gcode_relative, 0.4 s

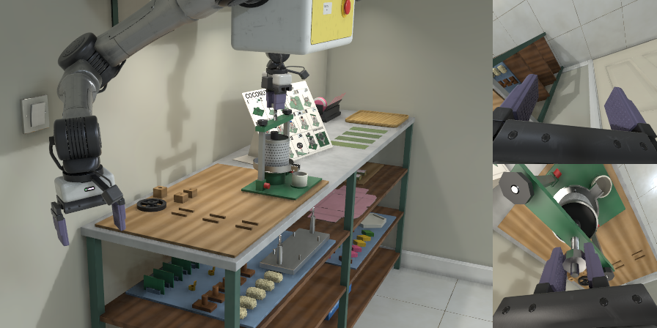R 271 -496 281, 0 0 -100, -88 47 0, 27. L 168 517 228, -3 -9 -100, 53 84 -9, 94. Base. Camera -572 1347 668, 44 -85 -28, -89 -46 2

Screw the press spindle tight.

T1 G91 G1 X-0.2 Y-0.1 Z0.2 A0.0 B0.1 C-48.2 S17.4
